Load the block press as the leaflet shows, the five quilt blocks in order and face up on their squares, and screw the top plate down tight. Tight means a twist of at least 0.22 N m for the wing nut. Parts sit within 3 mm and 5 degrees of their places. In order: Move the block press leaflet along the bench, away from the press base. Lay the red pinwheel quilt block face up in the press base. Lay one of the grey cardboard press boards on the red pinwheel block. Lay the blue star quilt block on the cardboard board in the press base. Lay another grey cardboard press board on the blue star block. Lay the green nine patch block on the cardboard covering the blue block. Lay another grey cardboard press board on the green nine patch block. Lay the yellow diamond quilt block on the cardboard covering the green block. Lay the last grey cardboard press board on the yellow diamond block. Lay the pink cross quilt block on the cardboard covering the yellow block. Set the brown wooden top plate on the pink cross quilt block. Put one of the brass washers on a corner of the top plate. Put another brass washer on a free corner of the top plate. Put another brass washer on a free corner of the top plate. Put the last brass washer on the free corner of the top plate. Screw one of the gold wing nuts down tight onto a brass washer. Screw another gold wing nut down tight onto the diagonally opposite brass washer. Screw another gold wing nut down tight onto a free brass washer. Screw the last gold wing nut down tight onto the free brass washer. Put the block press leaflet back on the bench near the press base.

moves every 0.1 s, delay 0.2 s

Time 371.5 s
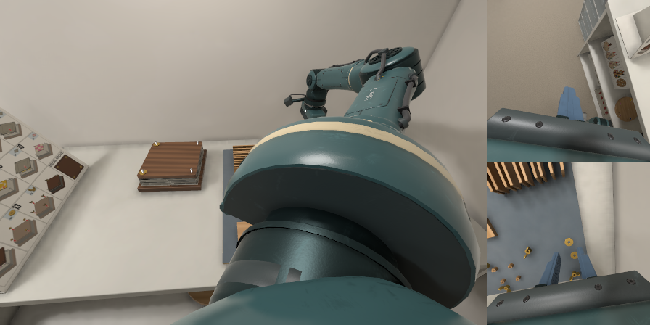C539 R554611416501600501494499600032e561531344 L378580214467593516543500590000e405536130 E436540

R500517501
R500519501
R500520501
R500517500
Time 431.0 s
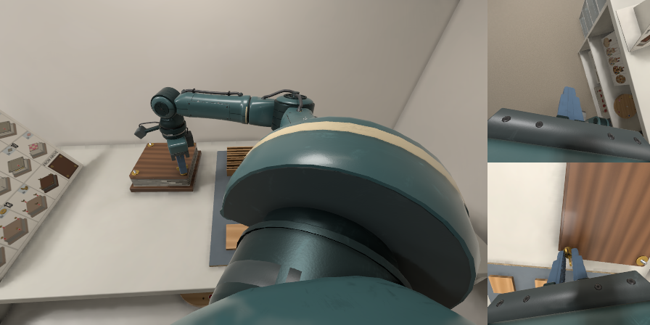C539 R449610372500600500468500595013e523555356 L379581214467593516543500590000e405536130 E436540

R500500500500553500500
R500500500500553500500
R500500500500553500500
R500500500500553500500
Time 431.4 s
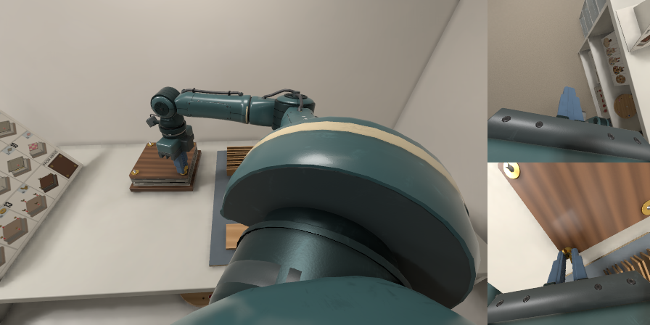C539 R449610373500600501540499592013e524556356 L378581214466593516543500590000e405536130 E436540

R500500501500553500500e499499500
R500500501500553500500
R501500501500553500500
R501500501500553500500
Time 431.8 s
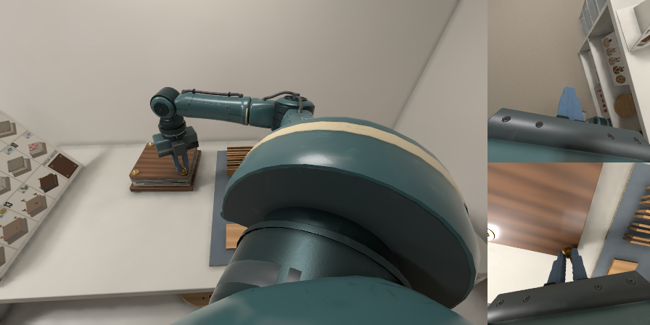C539 R450610372501600500593499536013e523557356 L379581214467593516543500590000e405536130 E436540

R501500501500553500500
R501500501500553500500
R501500501500553499500
R501500501500553499500
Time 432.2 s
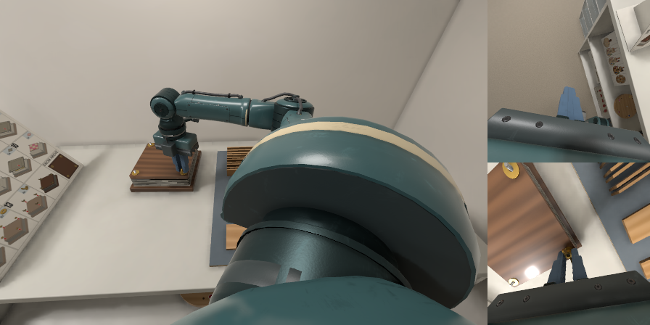C539 R451611371500600499592500460013e523558356 L379581214467593516543500590000e405536130 E436540

R501500501500541500500e500499500
R501500500500520500500
hold
hold
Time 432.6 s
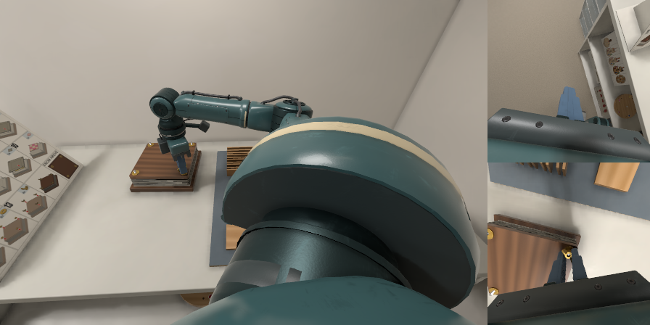C539 R450611371500600499543499409013e523559355 L379581214467593516543500590000e405536130 E436540

hold
R501500500500500499529
hold
R500500500500500500500
hold
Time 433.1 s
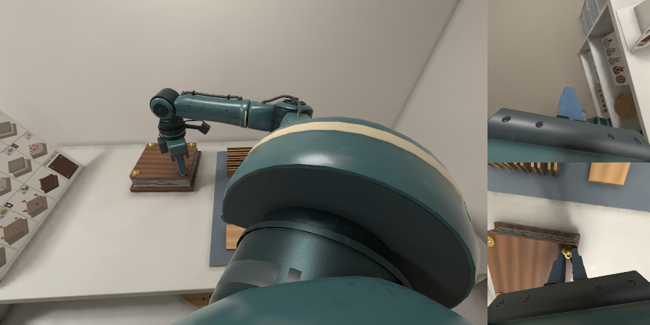C539 R451611371500600499538499408016e523559355 L379582214467593516543500590000e405536130 E436540

hold
hold
R500500500500488500500
R500500500500467500500
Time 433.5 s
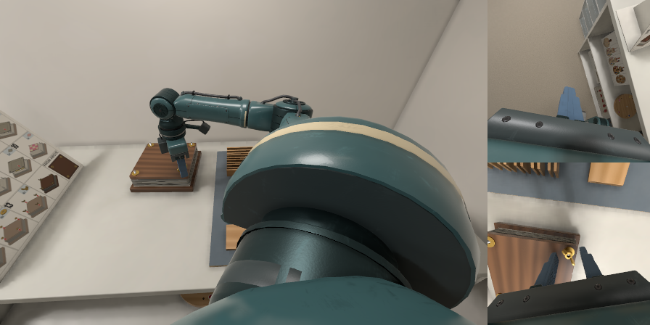C539 R450611371500600499538499407042e523559355 L379582214467593516543500590000e405536130 E436540

R500500500500452500500
R500500500500448500500
R500500500500448500500
R500500500500447500500
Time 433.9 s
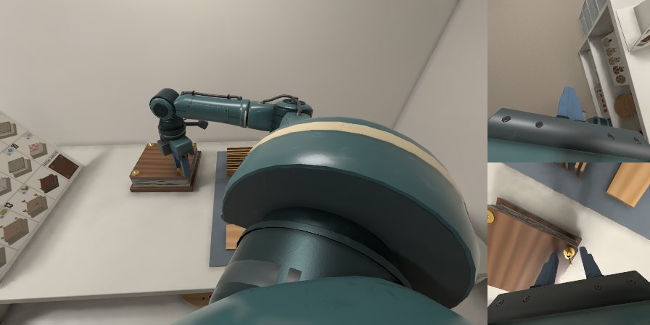C539 R451611371501600499572499431042e523559355 L379582214467593516543500590000e405536130 E436540

R500500500500447500500
R500500500500447500500
R500500500500447500500
R500500500500447500500e501495502
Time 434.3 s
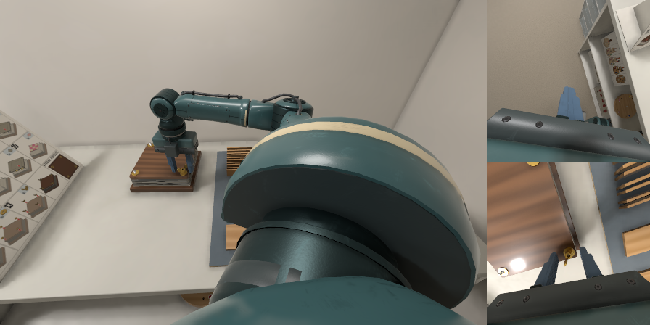C539 R451611372501600500600499501042e523558356 L379582214467593516543500590000e405536130 E436540

R500500500500447500500
R500499500500448500500
R500499500500448500500
R500500500500447500500
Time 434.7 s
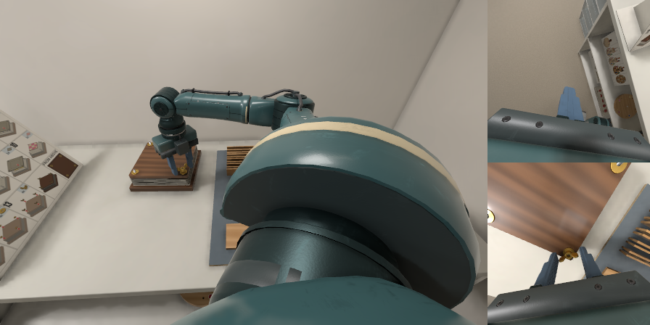C539 R450610373501600501569499572042e523555356 L379581214467593516543500590000e405536130 E436540

R500500500500447500500
R500500500500447500500
R501500500500459500500
R501500500500480500500
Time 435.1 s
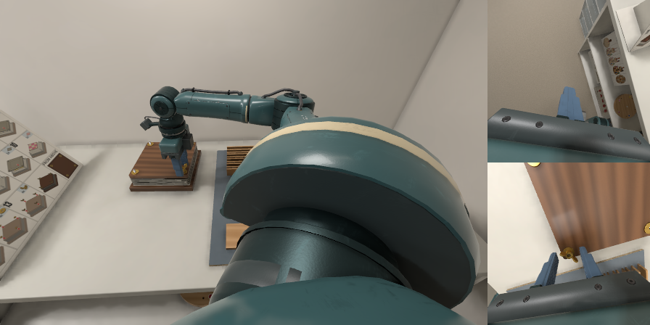C539 R449610372500600501499499600042e523555356 L378580214466593516543500590000e405536130 E436540

R500500500
hold
hold
hold
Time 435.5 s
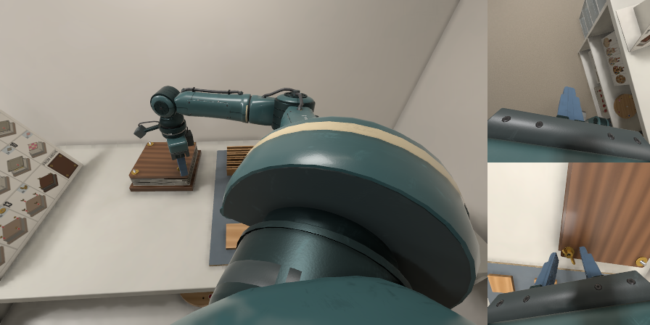C539 R448610372500600500462499593042e523555356 L379580214467593516543500590000e405536130 E436540

R500500500500500500468
hold
hold
hold
hold
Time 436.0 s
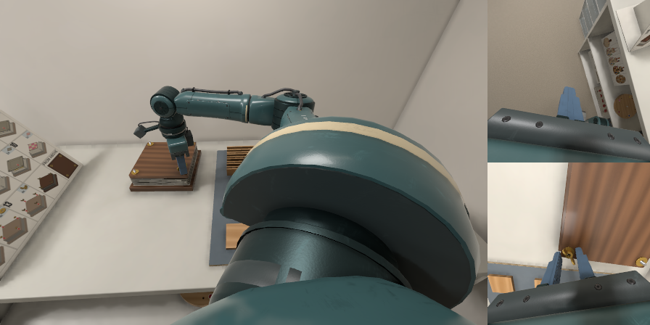C539 R448610372500600500462499593023e523555356 L379580214467593516543500590000e405536130 E436540

hold
R500500500500511500500
R500500500500532500500
R500501500500548500500e499498500
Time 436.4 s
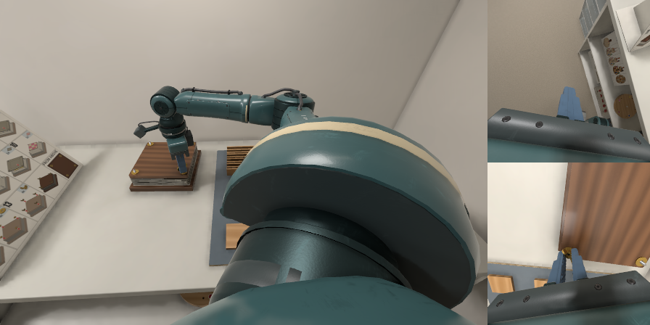C539 R448610372500600501464499593013e523555356 L379580214467593516543500590000e405536130 E436540

R500501500500553500500
R500501500500553500500
R500501501500553500500
R500501501499552500500
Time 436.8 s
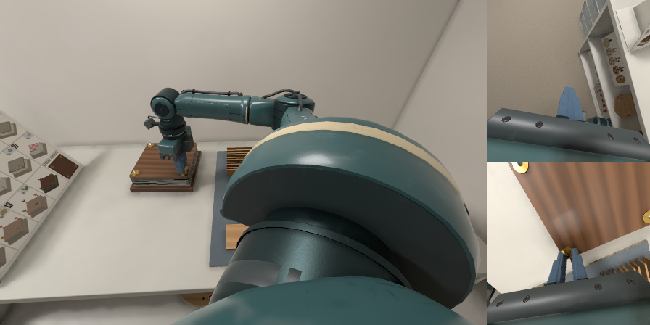C539 R449611373500600501531499595013e523556356 L378581214467593516543500590000e405536130 E436540

R500501500500553500500
R500501500500553500500
R500501501500553500500
R500501501500553500500
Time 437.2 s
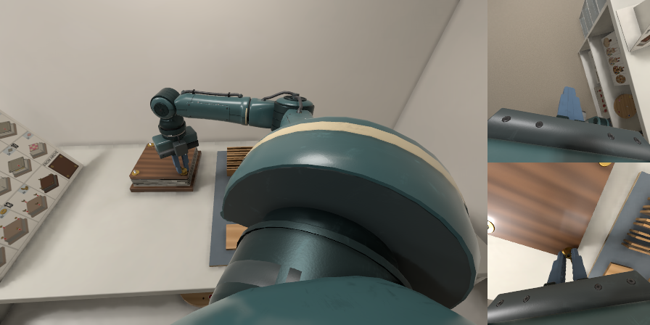C539 R450611373501600501589499545013e523557356 L379581214467593516543500590000e405536130 E436540

R500501501500553500500e500499500
R500501500500553500500
R501501501500553500500
R501501501500553500500
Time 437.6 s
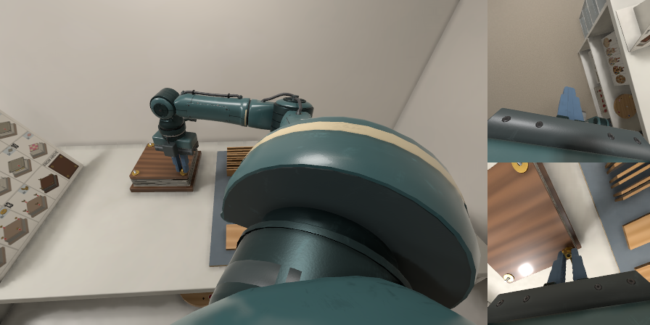C539 R451611372501600500595499469013e523558356 L378581214466593516543500590000e405536130 E436540

R501501501500553500500
R501501501500542500500
R501501501500520500500
R501501501500505500528
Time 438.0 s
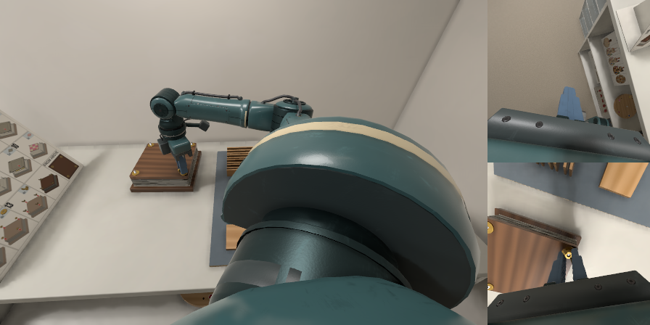C539 R451611371500600499547499412013e523559355 L379581214467593516543500590000e405536130 E436540

hold
R500500500
hold
hold
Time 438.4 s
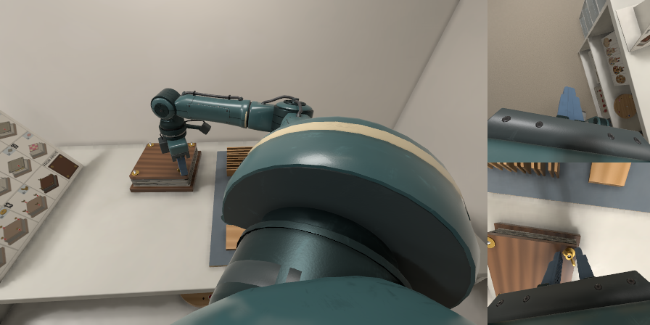C539 R451611371500600499538499408031e523559355 L379581214467593516543500590000e405536130 E436540

hold
R500500500500489500500
R500500500500468500500
R500500500500452500500
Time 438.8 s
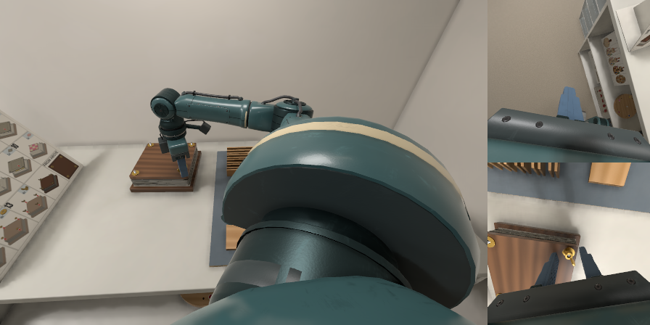C539 R451611371500600499540499408041e523559355 L379581214467593516543500590000e405536130 E436540

R500500500500448500500
R500500500500447500500e500495502
R500500500500447500500
R499500500500448500500
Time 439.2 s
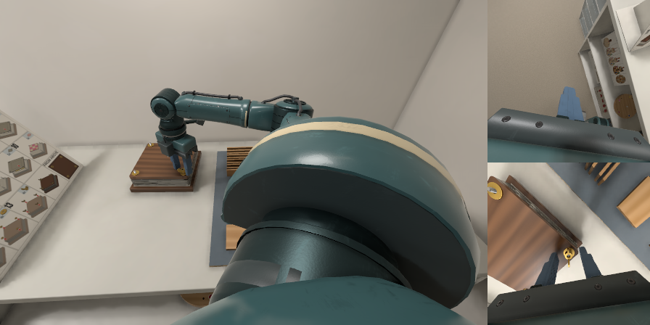C539 R451611372500600499589499454041e523559355 L379581214467593516543500590000e405536130 E436540

R499500500500448500500
R499500500500447500500
R500500500500447500500
R500500500500447500500
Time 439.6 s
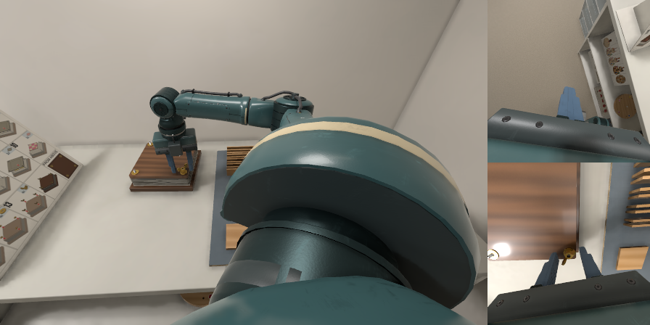C539 R450610373501600500595499530041e523557356 L378581214466593516543500590000e405536130 E436540

R500500500500447500500
R500500500500447500500
R500501500500447500500e501495501
R500501500500447500500
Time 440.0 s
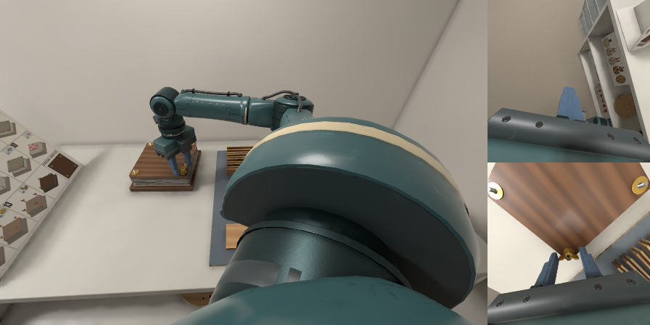C539 R449610373501600501546499589041e523556356 L379581214467593516543500590000e405536130 E436540

R500499500500447500500
R501500500500459500500
R500500500500480500500
R500500500500495500500
